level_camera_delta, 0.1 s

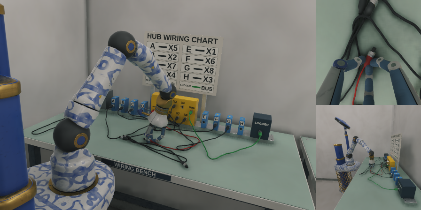R -1 531 1116, -25 97 8, 63 10 77, 8, tips 0 -15 146, 6 9 143, -8 7 143. Base. Camera 545, 2 31 95, 100 -6 0

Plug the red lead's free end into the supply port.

R499494500500500500492t500517492i488488491m513490491
